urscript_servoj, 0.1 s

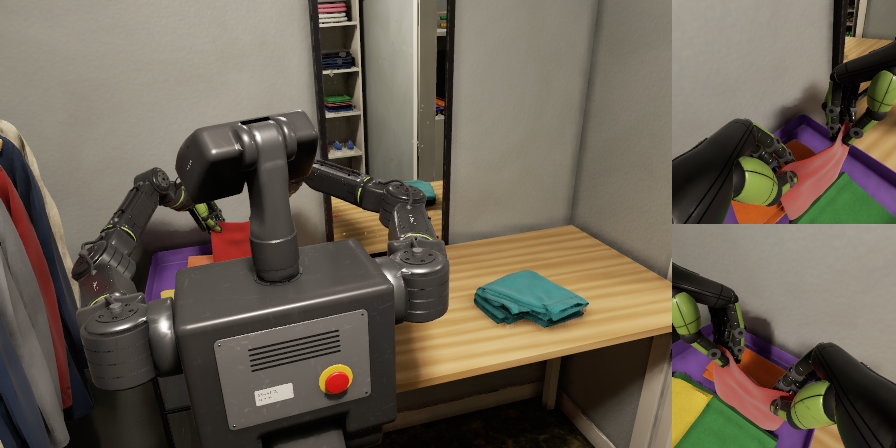R joints 90 22 -79 64 80 -53 42, 677 -37 1050, -1 43 -90, 99 14 6, 2, tips 15 38 125, 22 54 127, 4 54 126, -13 47 122, -28 49 109. L joints 84 15 -56 44 84 -65 6, 690 62 1051, -12 -41 -90, -92 39 -6, 0, tips 18 -42 123, 24 -56 126, 3 -53 125, -12 -48 121, -27 -51 110. Torso joints 406. Base. Camera -604 77 1580, 89 -23 -40, -28 -96 -6
servoj([1.5745, 0.3904, -1.3852, 1.1104, 1.4049, -0.9280, 0.7323]) # right
rq_move(251) # right
set_thumb([0.015, 0.038, 0.125]) # right
set_index([0.022, 0.054, 0.127]) # right
set_middle([0.004, 0.054, 0.126]) # right
set_ring([-0.013, 0.047, 0.122]) # right
set_little([-0.028, 0.049, 0.109]) # right
servoj([1.4613, 0.2683, -0.9820, 0.7684, 1.4642, -1.1420, 0.1015]) # left
rq_move(255) # left
set_thumb([0.018, -0.042, 0.123]) # left
set_index([0.024, -0.056, 0.126]) # left
set_middle([0.003, -0.053, 0.125]) # left
set_ring([-0.012, -0.048, 0.121]) # left
set_little([-0.027, -0.051, 0.110]) # left
set_torso([0.406])
set_base([0.000, 0.000, 0.0000])

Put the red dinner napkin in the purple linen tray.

servoj([1.5596, 0.4110, -1.4114, 1.1681, 1.3191, -0.8833, 0.8266]) # right
rq_move(255) # right
set_thumb([0.015, 0.048, 0.122]) # right
set_index([0.020, 0.046, 0.124]) # right
set_middle([0.004, 0.051, 0.124]) # right
servoj([1.4424, 0.2560, -0.9675, 0.7405, 1.4723, -1.1090, 0.0282]) # left
rq_move(253) # left
set_thumb([0.020, -0.072, 0.106]) # left
set_index([0.019, -0.036, 0.117]) # left
set_middle([0.005, -0.045, 0.120]) # left
set_ring([-0.011, -0.045, 0.120]) # left
set_base([0.000, 0.000, -0.0002])
